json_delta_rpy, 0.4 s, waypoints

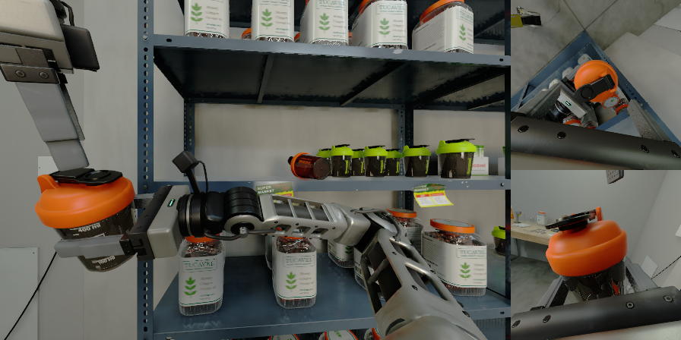R 432 -108 1245, 67 74 -5, 69 -59 42, 79. L 391 -80 1353, 31 -29 -91, 94 -5 33, 110. Camera 98 -68 1320, 65 -76 0, -76 -65 0

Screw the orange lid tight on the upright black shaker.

{"right": {"position": {"x": 0.3, "y": -0.6, "z": 0.5}, "rotation": {"roll": 0.1, "pitch": 0.0, "yaw": -0.1}, "grip": 0.63}, "left": {"position": {"x": 2.8, "y": -1.6, "z": -9.0}}}
